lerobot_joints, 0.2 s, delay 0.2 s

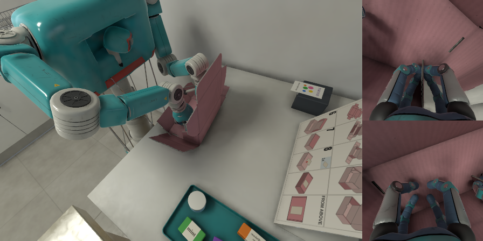R joints 77 21 -94 90 69 -54 55, 417 16 19, 13 23 -96, 80 56 24, 27, tips 0 -19 122, 21 0 123, 0 21 123, -22 0 123. L joints 19 -8 -14 102 -12 -111 9, 432 153 27, 20 9 -98, -97 14 -18, 2, tips 0 8 120, 7 0 120, 0 -7 120, -10 0 120. Torso joints 501. Base. Camera 720 -349 605, -45 47 -76, 80 59 -11
{"right_j1.pos": 77.0, "right_j2.pos": 21.5, "right_j3.pos": -94.2, "right_j4.pos": 89.8, "right_j5.pos": 69.3, "right_j6.pos": -54.3, "right_j7.pos": 54.8, "right_grip.pos": 21, "right_thumb_x.pos": 0.0, "right_thumb_y.pos": -19.3, "right_thumb_z.pos": 122.1, "right_index_x.pos": 21.2, "right_index_y.pos": 0.0, "right_index_z.pos": 123.0, "right_middle_x.pos": 0.0, "right_middle_y.pos": 21.1, "right_middle_z.pos": 123.3, "right_ring_x.pos": -21.5, "right_ring_y.pos": 0.0, "right_ring_z.pos": 122.9, "left_j1.pos": 19.3, "left_j2.pos": -7.8, "left_j3.pos": -14.1, "left_j4.pos": 101.5, "left_j5.pos": -12.0, "left_j6.pos": -111.4, "left_j7.pos": 8.5, "left_grip.pos": 2, "left_thumb_x.pos": 0.0, "left_thumb_y.pos": 8.3, "left_thumb_z.pos": 119.7, "left_index_x.pos": 7.2, "left_index_y.pos": 0.0, "left_index_z.pos": 120.0, "left_middle_x.pos": 0.0, "left_middle_y.pos": -7.2, "left_middle_z.pos": 119.6, "left_ring_x.pos": -9.6, "left_ring_y.pos": 0.0, "left_ring_z.pos": 120.4, "t1.pos": 500.9, "forward.pos": 0.0, "left.pos": 0.0, "turn_left.pos": 0.0}

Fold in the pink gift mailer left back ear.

{"right_j1.pos": 76.2, "right_j2.pos": 21.1, "right_j3.pos": -94.7, "right_j4.pos": 89.0, "right_j5.pos": 68.5, "right_j6.pos": -53.6, "right_j7.pos": 54.7, "right_grip.pos": 32, "right_thumb_x.pos": 0.0, "right_thumb_y.pos": -33.2, "right_thumb_z.pos": 127.0, "right_index_x.pos": 21.3, "right_index_y.pos": 0.0, "right_index_z.pos": 122.7, "right_middle_x.pos": 0.0, "right_middle_y.pos": 21.3, "right_middle_z.pos": 122.7, "right_ring_x.pos": -21.7, "right_ring_y.pos": 0.0, "right_ring_z.pos": 122.8, "left_j1.pos": 19.8, "left_j2.pos": -7.8, "left_j3.pos": -13.8, "left_j4.pos": 100.6, "left_j5.pos": -11.7, "left_j6.pos": -111.5, "left_j7.pos": 8.5, "left_grip.pos": 0, "left_thumb_x.pos": 0.0, "left_thumb_y.pos": 4.1, "left_thumb_z.pos": 117.8, "left_index_x.pos": -2.8, "left_index_y.pos": 0.0, "left_index_z.pos": 114.1, "left_middle_x.pos": 0.0, "left_middle_y.pos": 2.1, "left_middle_z.pos": 114.5, "left_ring_x.pos": 0.3, "left_ring_y.pos": 0.0, "left_ring_z.pos": 114.7, "t1.pos": 500.3, "forward.pos": 0.0, "left.pos": 0.0, "turn_left.pos": 0.0}
